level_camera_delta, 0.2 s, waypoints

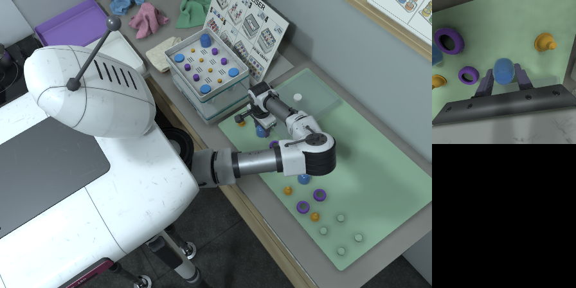R 20 1233 759, 1 100 0, -57 0 82, 44. Base. Camera 1261, -11 86 50, 99 12 0

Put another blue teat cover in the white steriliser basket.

R500475501500501500490 B500500500
